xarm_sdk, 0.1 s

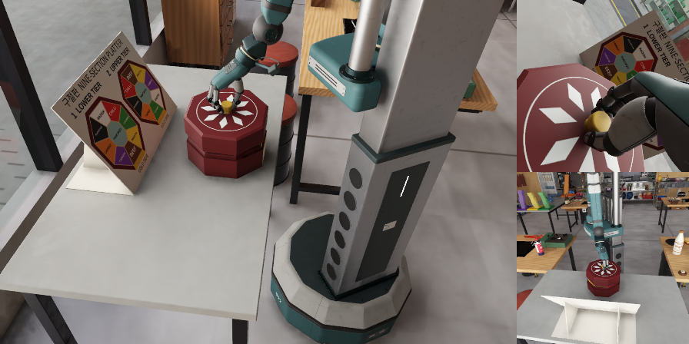R 152 427 174, 9 -4 -100, 10 99 -3, 22, tips 16 27 124, 25 64 125, 7 64 125. Base. Camera -759 750 793, 68 -32 -67, -40 -92 3
arm.set_servo_cartesian([151.6, 426.7, 173.6, -178.5, 5.5, 174.3])
arm.set_gripper_position(194)
arm.move_thumb(16.1, 27.0, 124.5)
arm.move_index(24.7, 64.0, 125.3)
arm.move_middle(6.6, 63.7, 125.0)
base.move(0.0, 0.0, 0.0)

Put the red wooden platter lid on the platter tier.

arm.set_servo_cartesian([151.9, 426.0, 161.5, -178.6, 5.5, 174.2])
arm.set_gripper_position(66)
arm.move_thumb(19.2, 52.9, 116.0)
arm.move_index(21.9, 50.9, 121.4)
arm.move_middle(5.6, 51.8, 120.3)
base.move(0.3, 0.0, 0.0)
